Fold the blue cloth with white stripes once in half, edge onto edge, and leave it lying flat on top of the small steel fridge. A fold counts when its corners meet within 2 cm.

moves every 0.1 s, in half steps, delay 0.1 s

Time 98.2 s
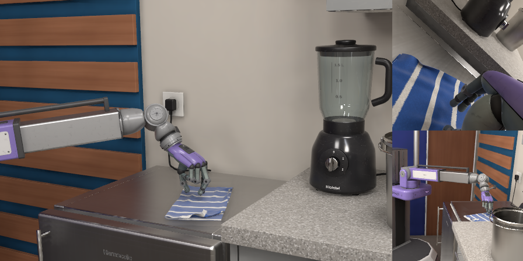C511 R496611636500600500588500452027t515525622i524566623m506568623r492532578l482532570e445563639

R519480411501516503500t500501500i500499500m500499500
R520490403499516502500t500507498i500496499m500496499r500499498l500500499
R520496405500516500500t499502500i500500499m500499500r499500500l500500501
R519506411502514501500i500501500m500501500
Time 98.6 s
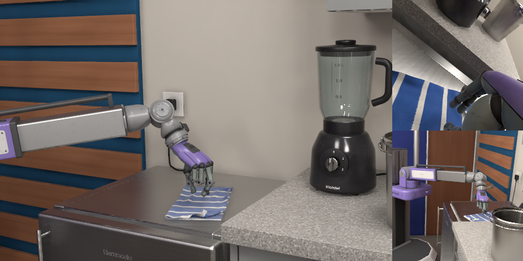C511 R499609620499600500583501444020t516530621i524564623m506565623r492531578l482532570e449561630

R516514418501512503500m500502501
R512524440501510503500m500501500
R507530464500508500500r500500499
R501532485
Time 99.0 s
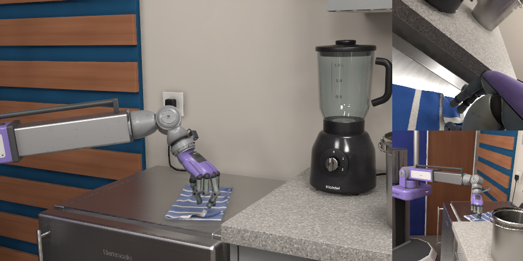C511 R503614606497600502578503437022t515529622i524566623m506566623r491532579l482532571e455565617

R499528497
R497514503500500500500
R497504501
hold
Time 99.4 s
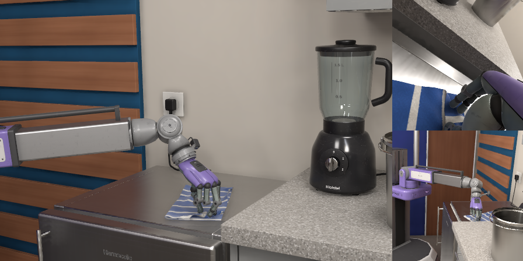C511 R503617605498600502577503436022t515529622i524566623m506566623r491532579l482532571e455568617

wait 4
R497500501
Rm500500501
hold
hold
Rt500501500i500499500m500499500
R499500497t500504500i500495500m500496500
R501500496t500505500i500494499m500494500
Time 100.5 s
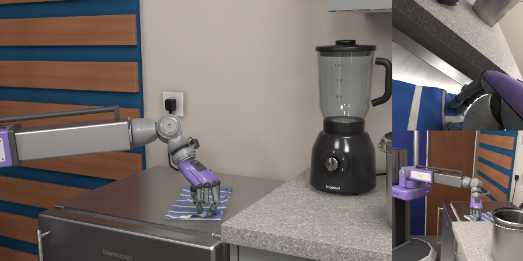C511 R502617606498600502577503436021t515529622i524566623m506565623r491532579l482532571e455568617

R502500494t500505500
R504500495t500505500i500496499m500495500
R504498495t500504500i500499500m500495500
Rt500504500m500495500
